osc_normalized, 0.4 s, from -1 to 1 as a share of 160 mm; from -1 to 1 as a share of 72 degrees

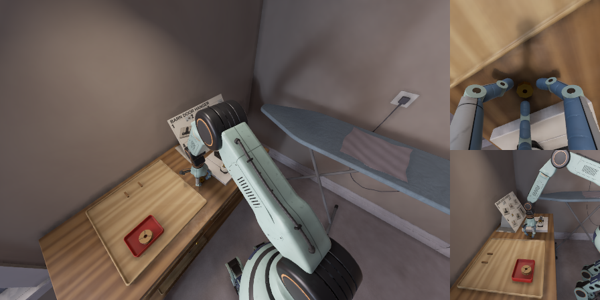R 505 115 20, 0 0 -100, 82 -57 0, 45, tips 0 -30 147, 26 15 147, -26 15 146. Base. Camera 43 178 790, 60 -27 -75, -42 -91 0

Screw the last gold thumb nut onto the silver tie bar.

[0.001, 0.000, -0.027, 0.000, 0.000, 0.000, 0.37, 0.000, 0.008, 0.000, 0.000, 0.000, 0.000, 0.000, 0.000, 0.000, 0.000, 0.000, 0.000]
